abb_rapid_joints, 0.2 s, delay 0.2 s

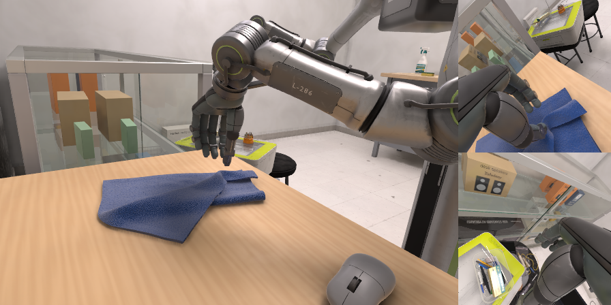R joints 24 42 92 39 -77 8, 687 -494 478, 0 0 -100, 100 0 0, 114, tips 18 -13 147, 25 124 148, 5 125 149, -15 125 145, -33 123 122. L joints 6 31 106 60 -83 -45, 509 344 360, 0 0 -100, -52 85 0, 29, tips 18 -32 148, 25 -79 149, 5 -79 149, -15 -79 145, -33 -82 130. Torso joints 806. Camera 371 958 577, 19 -93 -32, -98 -22 5
T_ROB_R: MoveAbsJ [23.7,41.9,91.9,38.5,-77.4,8.2], vmax, fine, tool0;
T_ROB_R: g_MoveTo 114.2;
T_ROB_R: Set_thumb [17.8,-12.6,147.0];
T_ROB_R: Set_index [25.1,124.1,148.4];
T_ROB_R: Set_middle [4.7,124.6,149.1];
T_ROB_R: Set_ring [-14.9,125.1,144.7];
T_ROB_R: Set_little [-33.4,122.9,122.4];
T_ROB_L: MoveAbsJ [5.9,31.5,105.9,60.1,-82.9,-45.4], vmax, fine, tool0;
T_ROB_L: g_MoveTo 28.9;
T_ROB_L: Set_thumb [17.8,-32.2,147.8];
T_ROB_L: Set_index [25.1,-79.1,149.3];
T_ROB_L: Set_middle [4.7,-78.8,149.0];
T_ROB_L: Set_ring [-15.0,-79.4,144.8];
T_ROB_L: Set_little [-32.7,-81.9,130.1];
Set_torso [805.6];

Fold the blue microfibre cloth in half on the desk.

T_ROB_L: MoveAbsJ [5.8,32.6,107.0,60.4,-82.5,-42.7], vmax, fine, tool0;
T_ROB_L: g_MoveTo 28.5;
T_ROB_L: Set_thumb [17.9,-32.6,147.8];
T_ROB_L: Set_index [25.2,-79.5,149.5];
T_ROB_L: Set_ring [-14.9,-79.4,144.8];
T_ROB_L: Set_little [-32.4,-82.1,130.1];
